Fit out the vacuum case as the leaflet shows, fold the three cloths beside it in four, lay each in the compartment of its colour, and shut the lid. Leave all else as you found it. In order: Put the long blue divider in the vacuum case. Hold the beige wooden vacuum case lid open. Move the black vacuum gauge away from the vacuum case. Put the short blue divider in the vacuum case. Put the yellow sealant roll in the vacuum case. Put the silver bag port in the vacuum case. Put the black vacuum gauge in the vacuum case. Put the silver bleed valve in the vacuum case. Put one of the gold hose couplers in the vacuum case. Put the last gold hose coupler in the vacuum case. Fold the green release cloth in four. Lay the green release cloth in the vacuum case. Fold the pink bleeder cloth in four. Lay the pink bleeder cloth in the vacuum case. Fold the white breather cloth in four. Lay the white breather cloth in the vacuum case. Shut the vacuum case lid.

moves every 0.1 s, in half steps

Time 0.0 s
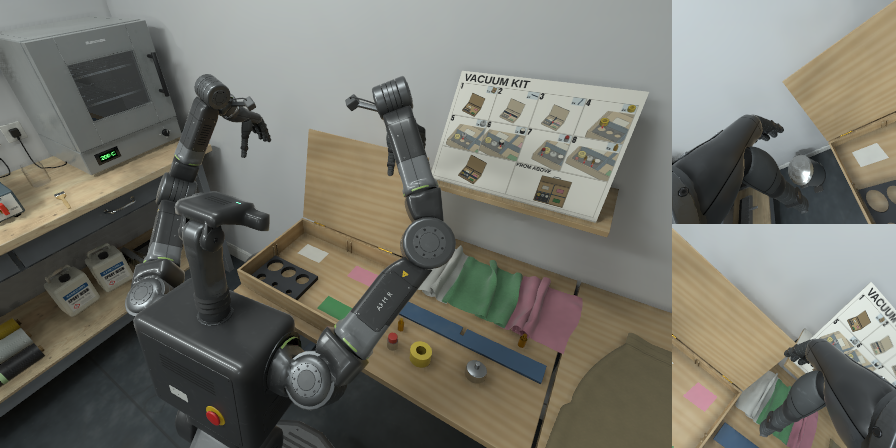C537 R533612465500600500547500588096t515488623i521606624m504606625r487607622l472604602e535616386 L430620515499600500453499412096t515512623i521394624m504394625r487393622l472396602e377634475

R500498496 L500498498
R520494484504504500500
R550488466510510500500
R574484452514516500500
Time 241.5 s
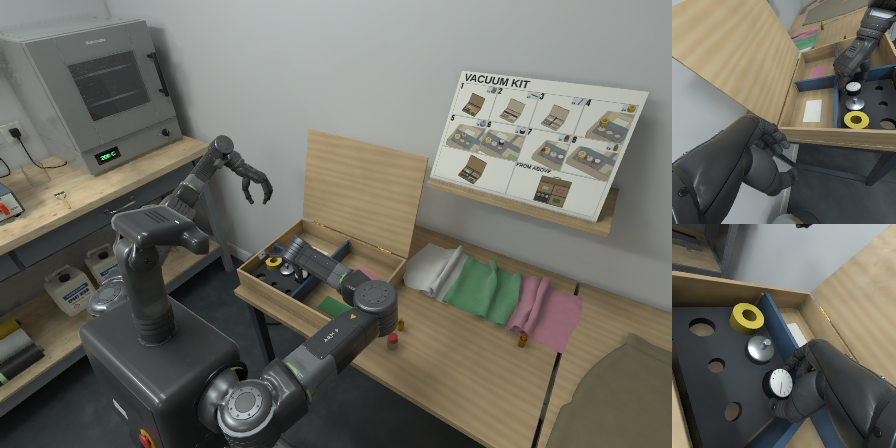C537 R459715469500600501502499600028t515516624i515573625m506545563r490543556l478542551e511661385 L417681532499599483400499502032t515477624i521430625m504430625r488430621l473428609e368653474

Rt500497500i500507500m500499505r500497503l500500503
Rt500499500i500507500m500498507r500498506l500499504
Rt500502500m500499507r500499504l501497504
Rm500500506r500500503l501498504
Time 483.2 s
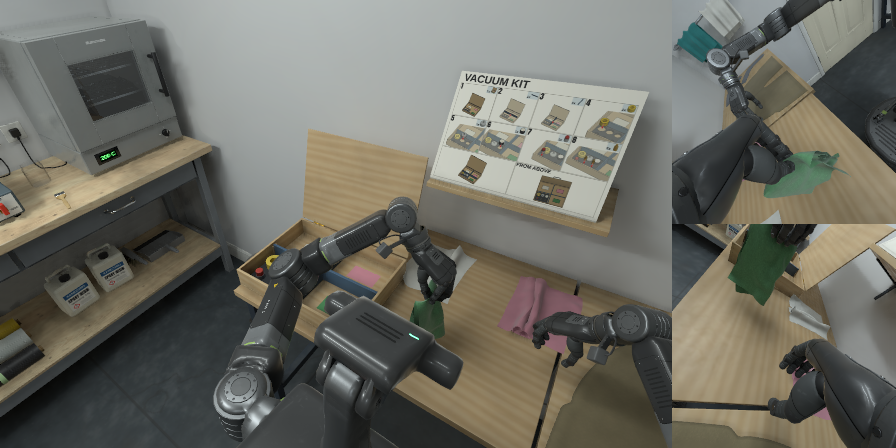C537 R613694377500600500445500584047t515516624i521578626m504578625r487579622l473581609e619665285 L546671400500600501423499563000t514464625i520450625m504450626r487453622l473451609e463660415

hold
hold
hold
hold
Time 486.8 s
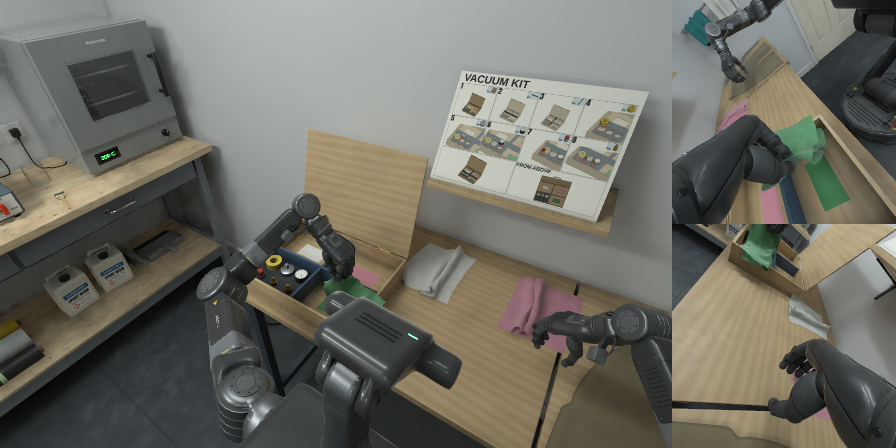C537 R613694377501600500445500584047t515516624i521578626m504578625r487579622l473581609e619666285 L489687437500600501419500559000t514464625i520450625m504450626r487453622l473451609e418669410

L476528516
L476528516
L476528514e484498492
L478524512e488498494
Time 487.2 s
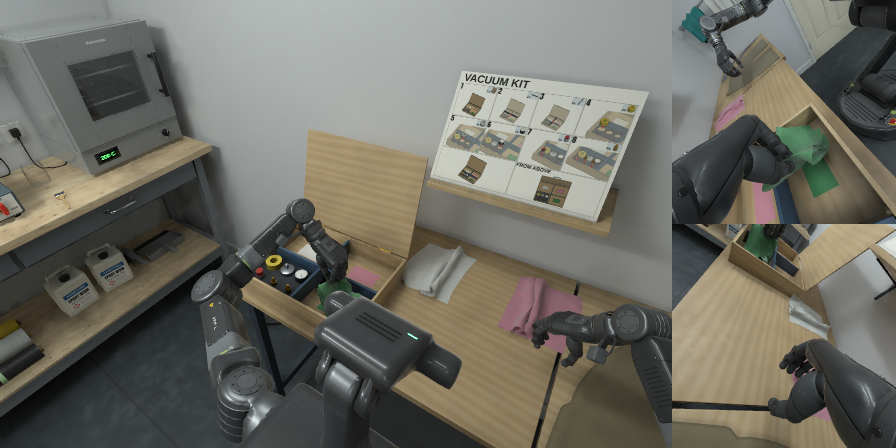C537 R613694377501600500445500584047t515516624i521578626m504578625r487579622l473581609e619665285 L484693440500600501419499559000t514464625i520450625m504450626r487453622l473451609e414670408

L480518510
L482518510
L482520512
L482520512
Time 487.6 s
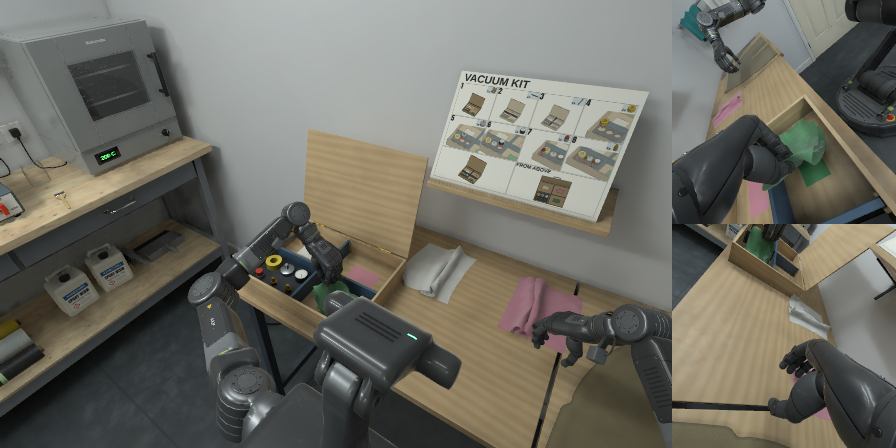C537 R613694377501600500445500584047t515516624i521578626m504578625r487579622l473581609e619665285 L480698443500600501419500559000t514464625i520450625m504450626r487453622l473451609e413670407

L482520510
L482520510
L482518510
L488510504
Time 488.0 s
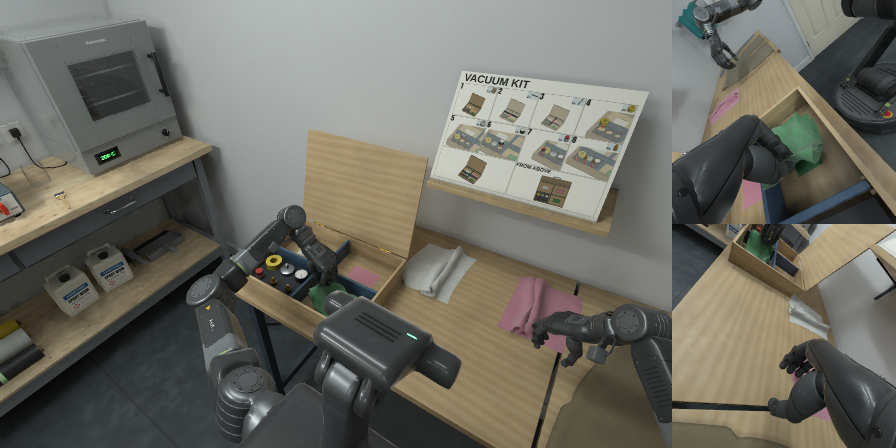C537 R613694377501600500445500584047t515516624i521578626m504578625r487579622l473581609e619665285 L477702446500600501419500559000t514464625i520450625m504450626r487453622l473451609e411672406

L496502500
hold
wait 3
L502496496
hold
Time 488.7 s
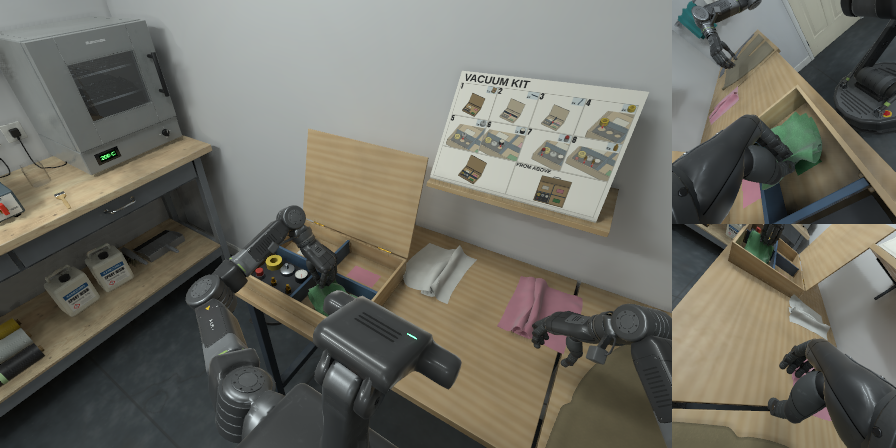C537 R613694377501600500445500584047t515516624i521578626m504578625r487579622l473581609e619665285 L476703446500600501419499559000t514464625i520450625m504450626r487453622l473451609e411672406

hold
hold
L498506500
L494516502
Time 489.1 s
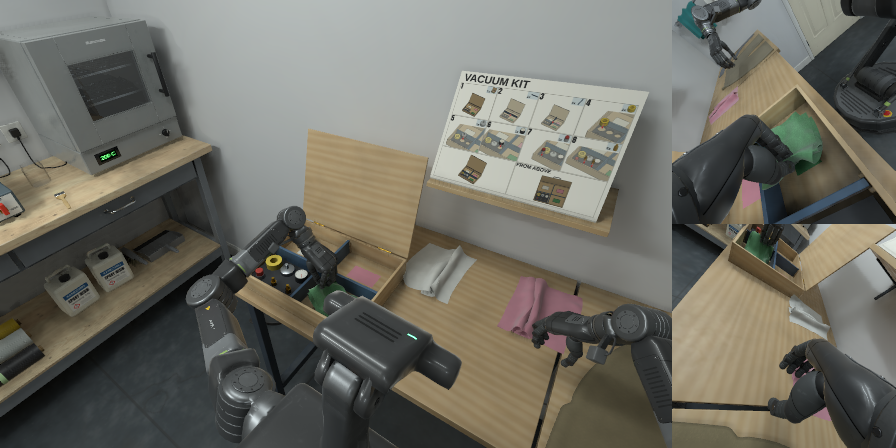C537 R613694377501600500445500584047t515516624i521578626m504578625r487579622l473581609e619665285 L476704446500600501419499559000t514464625i520450625m504450626r487453622l473451609e411672406

L494520502
L494520502
L494520502
L494520502
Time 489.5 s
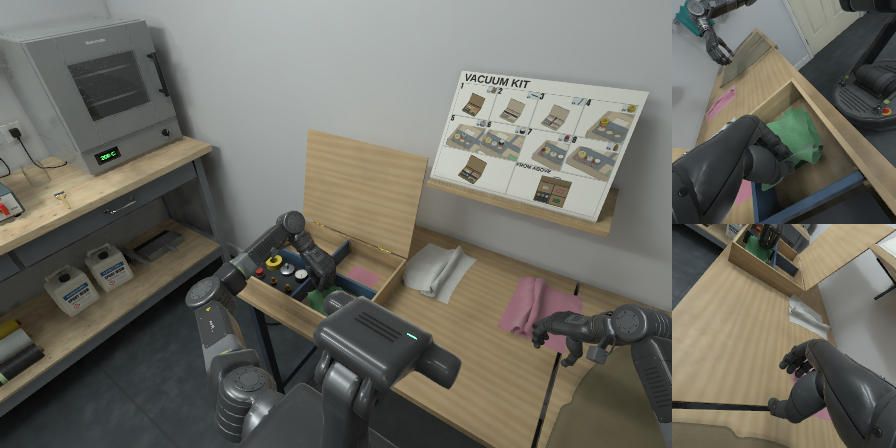C537 R613694377501600500445500584047t515516624i521578626m504578625r487579622l473581609e619665285 L475709447500600501419499559000t514464625i520450625m504450626r487453622l473451609e411673406

L496518502
L496516500
L498516500
L498514500
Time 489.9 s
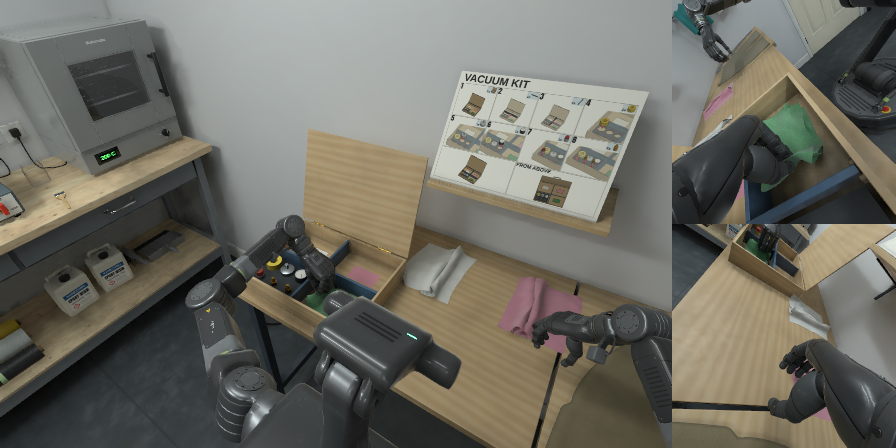C537 R613694377501600500445500584047t515516624i521578626m504578625r487579622l473581609e619665285 L474713447500600501419499559000t514464625i520450625m504450626r487453622l473451609e410674405

L498514498
L498516498
L498516498
L498514500
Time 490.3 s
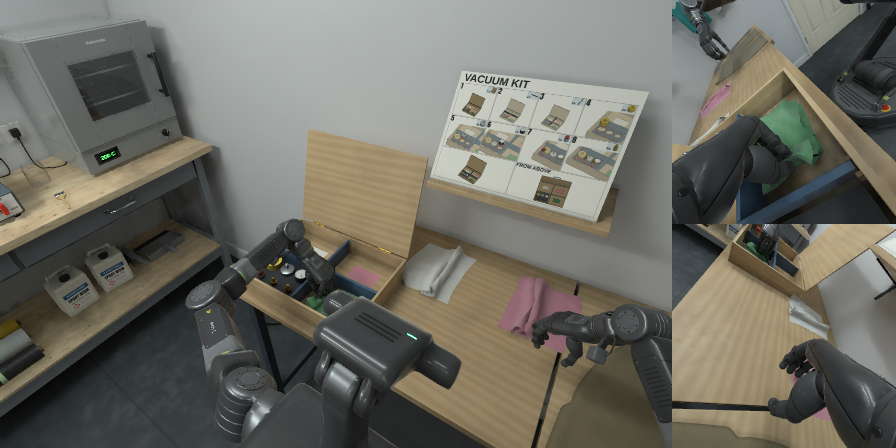C537 R613694377501600500445500584047t515516624i521578626m504578625r487579622l473581609e619665285 L474716448500600501419500559000t514464625i520450625m504450626r487453622l473451609e410675405

L498508498
hold
L498502498
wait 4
L496500498
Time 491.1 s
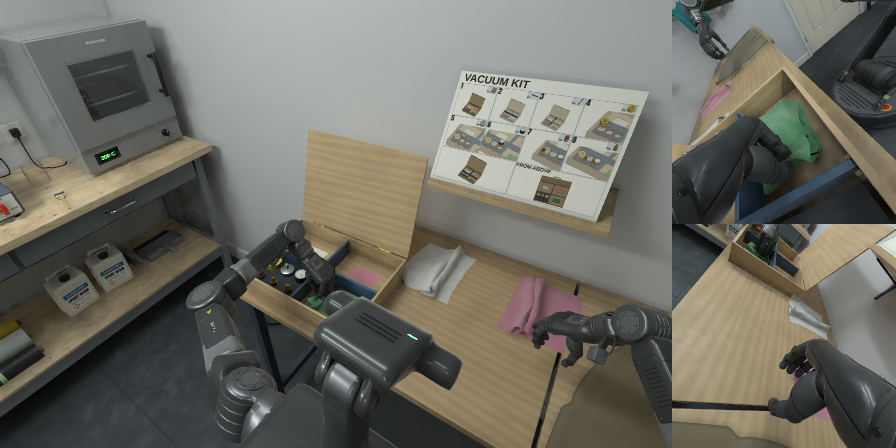C537 R613694377501600500445500584047t515516624i521578626m504578625r487579622l473581609e619665285 L474717448500600501419500559000t514464625i520450625m504450626r487453622l473451609e410676405

L494498500
L490496504
L490494504
L490492504
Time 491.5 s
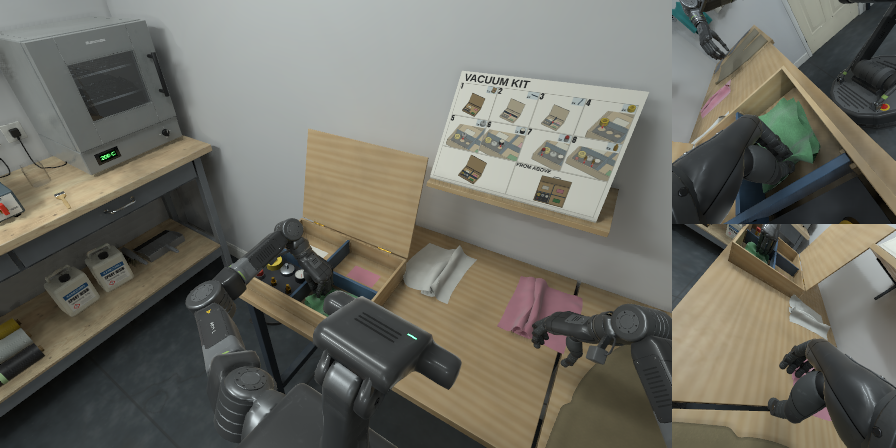C537 R613694377501600500445500584047t515516624i521578626m504578625r487579622l473581609e619665285 L472716449500600501419499559000t514464625i520450625m504450626r487453622l473451609e410676405

L492492504
L492490504
L494492502
hold
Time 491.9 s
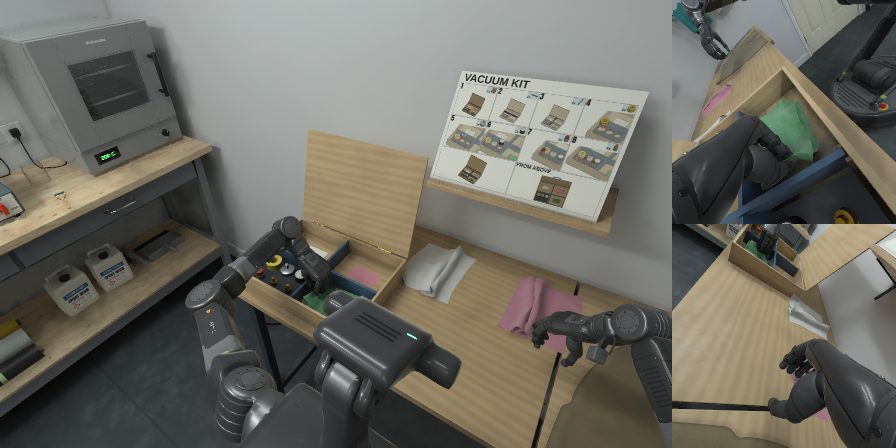C537 R613694377501600500445500584047t515516624i521578626m504578625r487579622l473581609e619665285 L471715450500600501419500559000t514464625i520450625m504450626r487453622l473451609e410675405

hold
hold
L498494500502500502500
L496490500504500504500
L494488500504500506500
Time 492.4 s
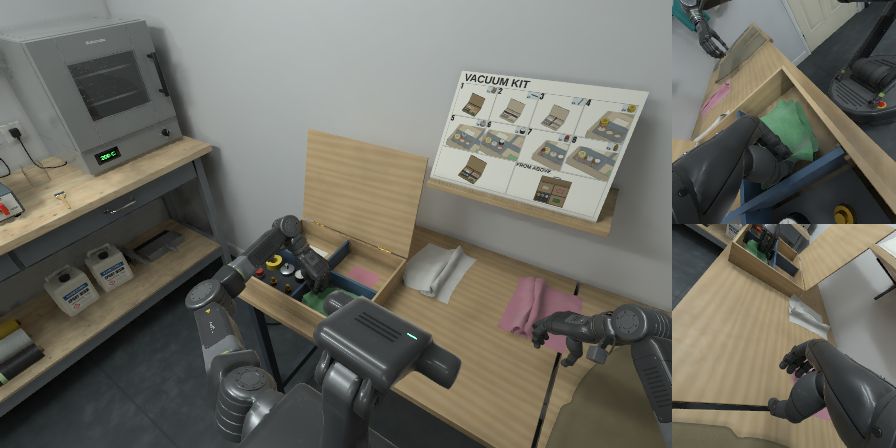C537 R613694377501600500445500584047t515516624i521578626m504578625r487579622l473581609e619665285 L470714450498600503419497559000t514464625i520450625m504450626r487453622l473451609e410675405

L494488500504500508500
L494488500506500508500
L496488500506500508500
L496488498504500506500
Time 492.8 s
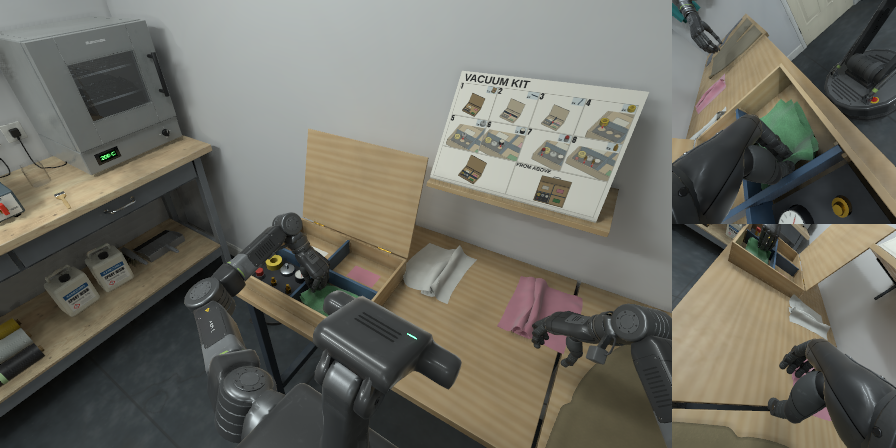C537 R613694377501600500445500584047t515516624i521578626m504578625r487579622l473581609e619665285 L469712451493600506420490559000t514464625i520450625m504450626r487453622l473451609e410673405

L496492498502500504500
L498496498
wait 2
L502500496
L502504496
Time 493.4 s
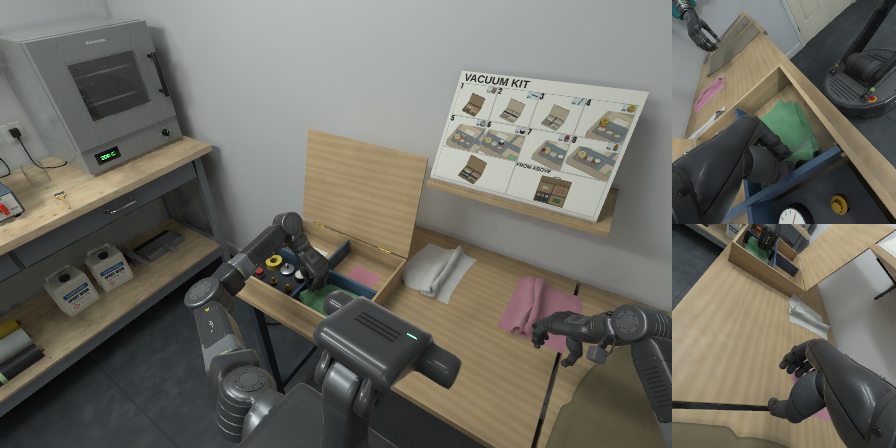C537 R613694377501600500445500584047t515516624i521578626m504578625r487579622l473581609e619665285 L469712451491599507420489559000t514464625i520450625m504450626r487453622l473451609e410673405

L504506494
L504508494
L504508494
L504508494
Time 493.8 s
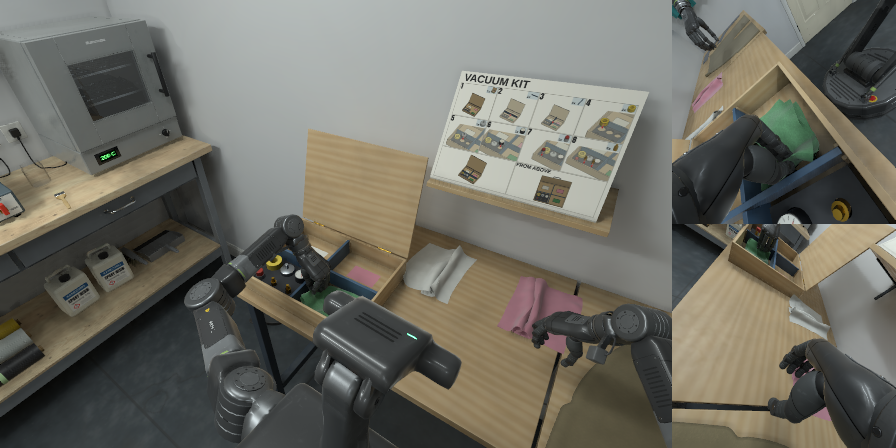C537 R613694377501600500445500584047t515516624i521578626m504578625r487579622l473581609e619665285 L469714450491599506420489559000t514464625i520450625m504450626r487453622l473451609e410674405

L504506494
L504504494
hold
hold
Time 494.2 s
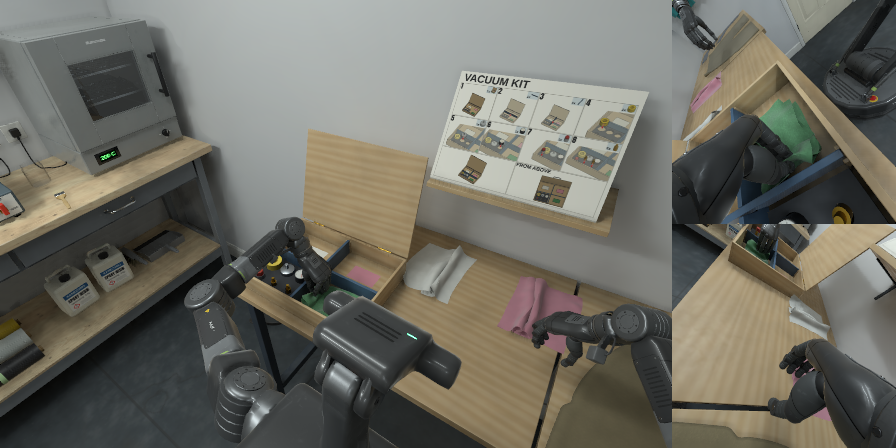C537 R613694377501600500445500584047t515516624i521578626m504578625r487579622l473581609e619665285 L470715450492599507420489559000t514464625i520450625m504450626r487453622l473451609e410674405

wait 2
L502498496t503479492i500508497m500504497r500496500l499496500
L504496496t501494497i501495500m500494499r500489501l498488501
L504496494t501506499i501486500m500487500r500486500l500485500
L504494494t501509499i501483500m500486499r500483501l500488500
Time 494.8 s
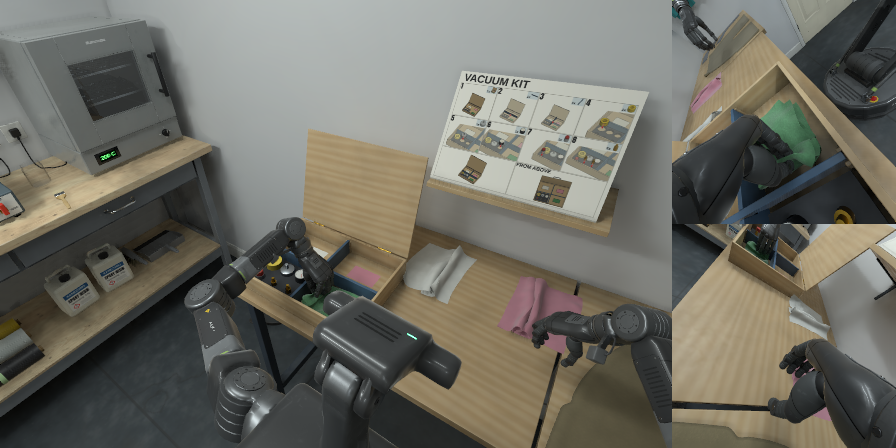C537 R613694377501600500445500584047t515516624i521578626m504578625r487579622l473581609e619665285 L471715449491599507420489559007t515465624i521444626m504442626r487442622l472439610e410674405

Lt501511500i500487498m500488500r500489499
L502496498t500505500i500493499m500495499l500494500
Lm500499500
hold
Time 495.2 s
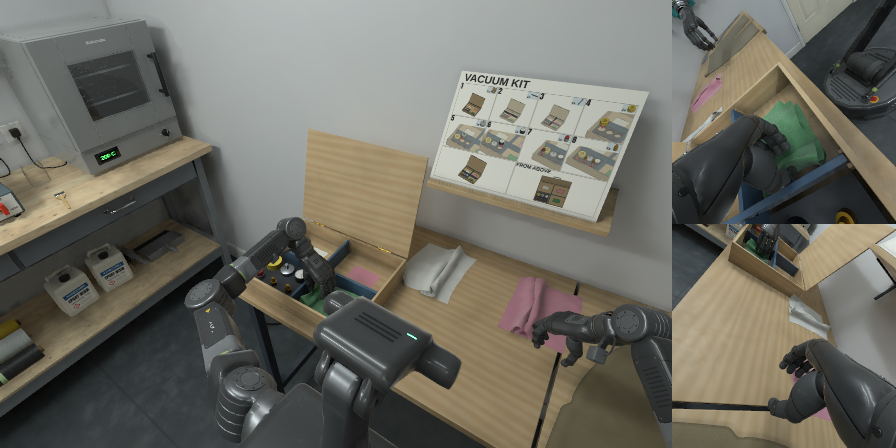C537 R613694377501600500445500584047t515516624i521578626m504578625r487579622l473581609e619665285 L471715449492599507420489559024t515473624i521434625m504434625r487433621l472432610e410674405

hold
L500486496e498490500
L502474496
L502468496
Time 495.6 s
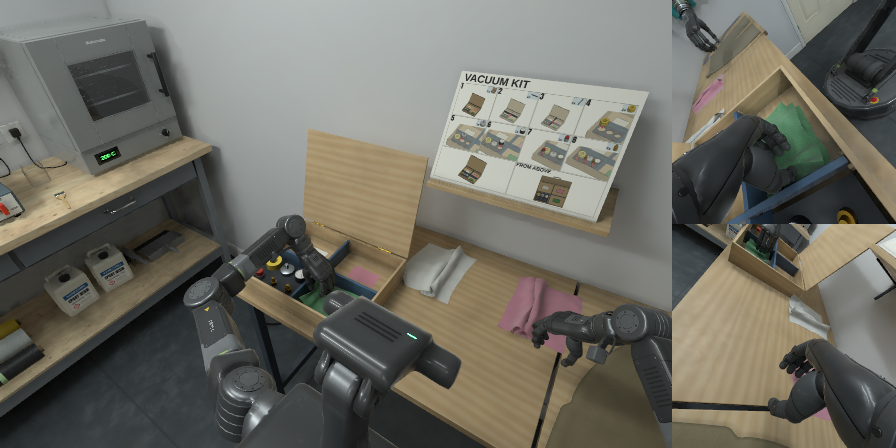C537 R613694377501600500445500584047t515516624i521578626m504578625r487579622l473581609e619665285 L471712449492599507420489559024t515472624i521434625m504434625r487433621l472432610e410673405

L502470496
L502470496
L504470496500498500500
L510464492498492496500
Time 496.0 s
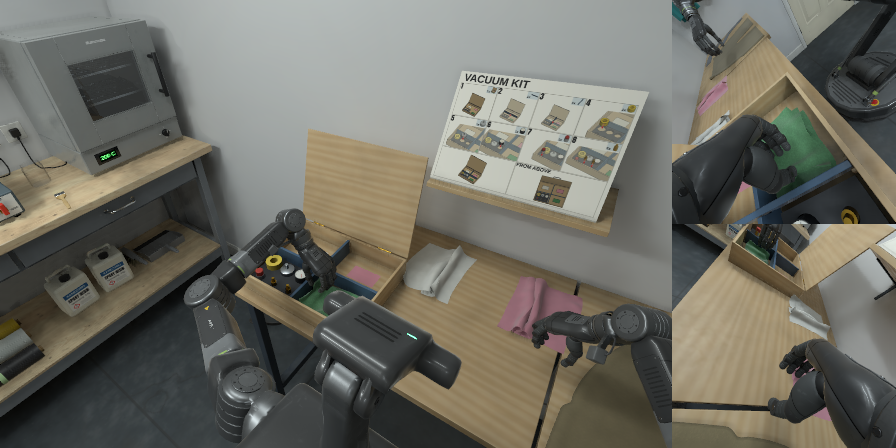C537 R613694377501600500445500584047t515516624i521578626m504578625r487579622l473581609e619665285 L472706448492599506419490558024t515472624i521434625m504434625r487433621l472432610e410671406

L514458486498488494500
L516454482496486492500
L518452482496484492500
L516454484494484492500
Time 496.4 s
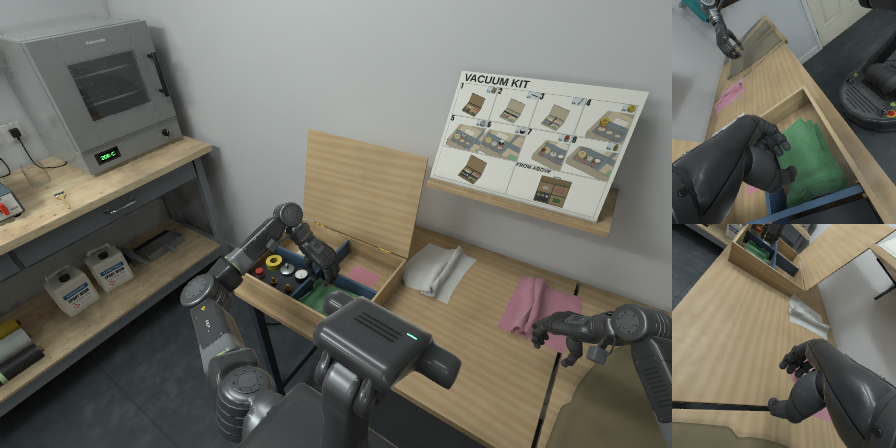C537 R613694377501600500445500584047t515516624i521578626m504578625r487579622l473581609e619665285 L476697445497600503413496549023t515472624i521434625m504434625r487433621l472432610e409670405

L516456484494484492500
L510472490498490494500
L504488494
hold
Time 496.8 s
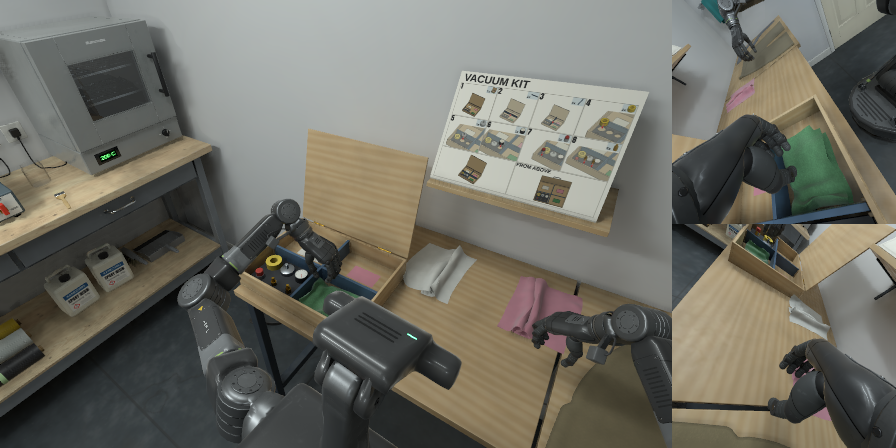C537 R613694377501600500445500584047t515516624i521578626m504578625r487579622l473581609e619665285 L478692443500600501410499544023t515472624i521434625m504434625r487433621l472432610e408669405

hold
B501500500
B509496501
B522490501
B532486502
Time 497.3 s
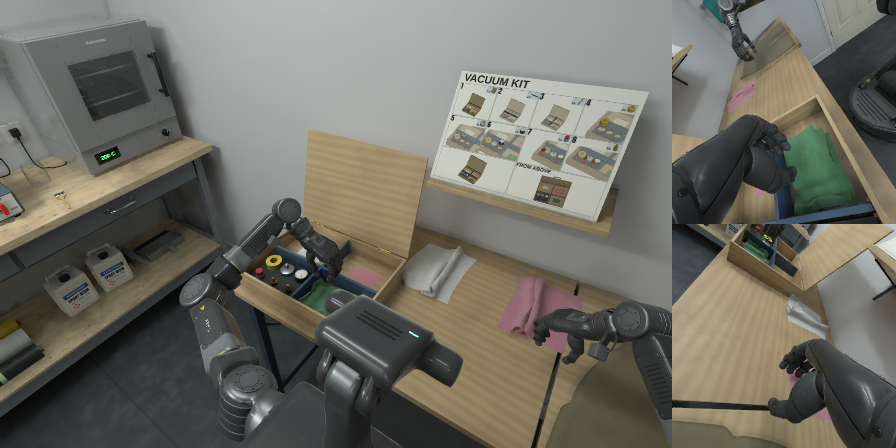C537 R614693378501600500445500584047t515516624i521578626m504578625r487579622l473581609e623665287 L478692444500600501410500544023t515472624i521434625m504434625r487433621l472432610e411669407

B533486501
B523490501
hold
hold
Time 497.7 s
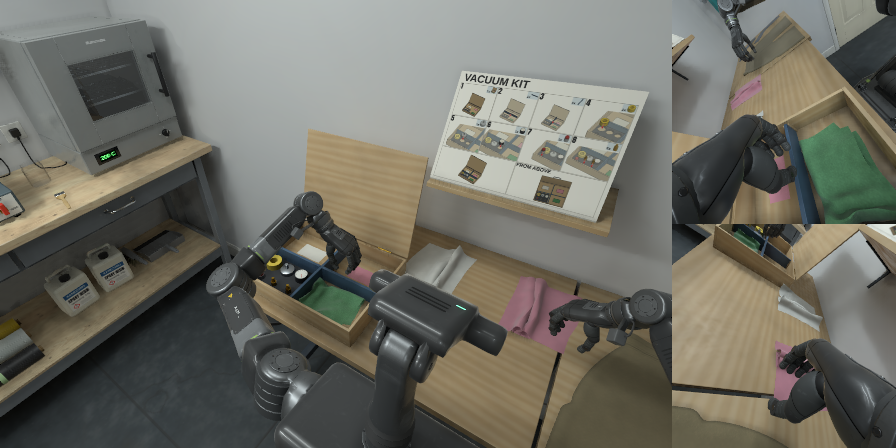C537 R627696387500600499445500583047t515516624i521578626m504578625r487579622l472581609e633665293 L492693452499600500410499544023t515472624i521434625m504434625r487433621l472432610e420669412

hold
hold
hold
hold
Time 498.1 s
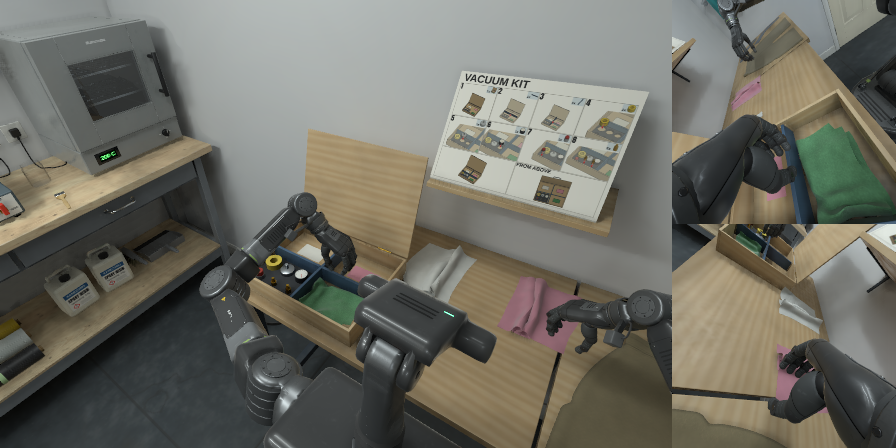C537 R625694386501600500445500583047t515516624i521578626m504578625r487579622l472581609e632665293 L489693451500600501410500544023t515472624i521434625m504434625r487433621l472432610e420669412

hold
hold
hold
hold
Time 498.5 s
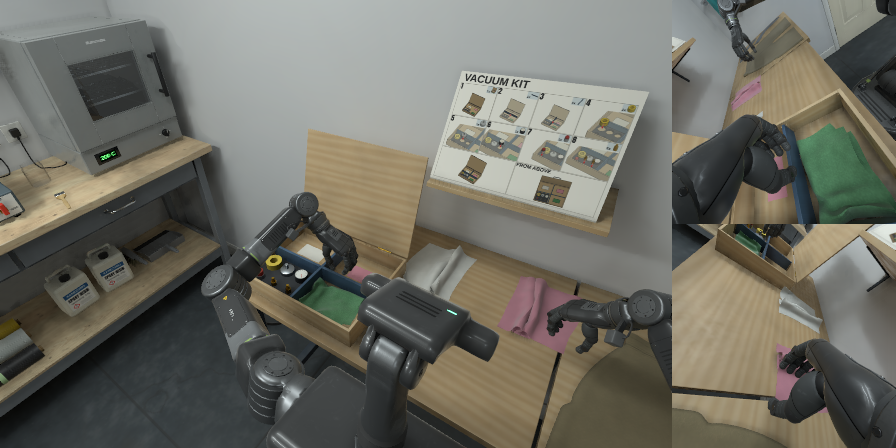C537 R625694385501600500445500583047t515516624i521578626m504578625r487579622l472581609e632665293 L490692451500600501410499544023t515472624i521434625m504434625r487433621l472432610e420669412

L538494484500494500500t500502500i500498500m500497500r500498500l500498500
L574492468500486500500t500508500i500492500m500492500r500492500l500492500
L594490458500484500500t500510500i500490500m500490500r500490500l500490500
L592490458500482500500
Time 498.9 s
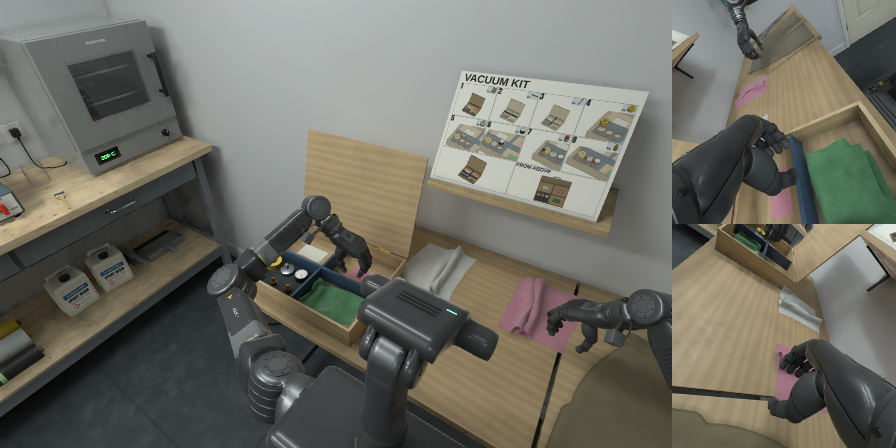C537 R625694386501600500445500583047t515516624i521578626m504578625r487579622l472581609e632665293 L502692446499600501407499537036t515478624i521427625m504428625r487427621l472425610e424670414

L590490460500482500500
L592492460502482498500
L592492462502484498500e548498520
L592490460500484498500
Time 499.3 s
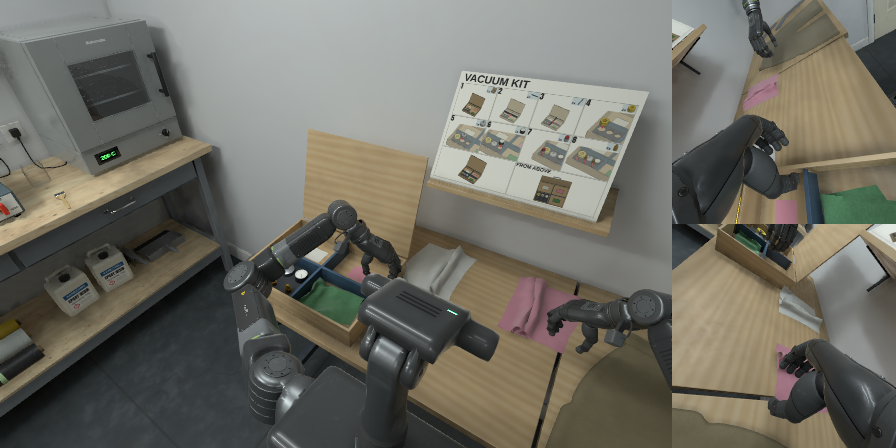C537 R625694386501600500445500583047t515516624i521578626m504578625r487579622l472581609e632665293 L521690438499600501403499525044t515482624i521424625m504424625r487423621l472422610e433671418

L590488460500484500500
L592492462500482500500
L592498470500484498500
L594508476500488498500
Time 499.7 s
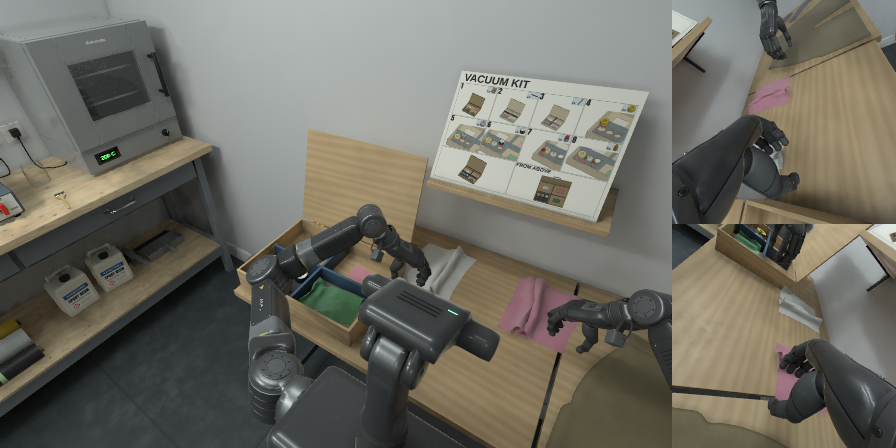C537 R625694386501600500445500583047t515516624i521578626m504578625r487579622l472581609e632665293 L540689430499600500401499513044t515482624i521424625m504424625r487423621l472422610e447671422

L594514480500488500500
L592516480502488500500
L594516480502488498500e578498502
L592514480502488498500
